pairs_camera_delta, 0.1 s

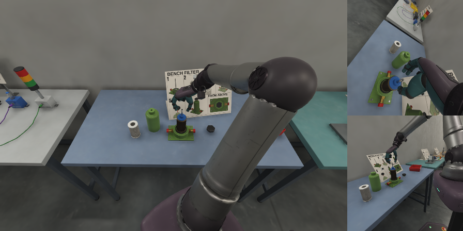R 43 -35 762, 0 69 73, -96 -19 18, 42, tips 15 19 124, 24 76 125, 6 75 125, -10 40 67, -21 39 60. Base. Camera 742, 0 -68 -73

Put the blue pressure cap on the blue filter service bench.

position x=+1 y=+28 z=+30 rotation rx=+0.1 ry=+0.0 rz=+0.0 grip=+1 thumb thumb_x=+0 thumb_y=+0 thumb_z=+0 index index_x=+0 index_y=+0 index_z=+0 middle middle_x=+0 middle_y=+0 middle_z=+0 ring ring_x=+0 ring_y=+0 ring_z=+0 little little_x=+0 little_y=+0 little_z=+0 | base forward=+0 left=+0 turn_left=+0.0
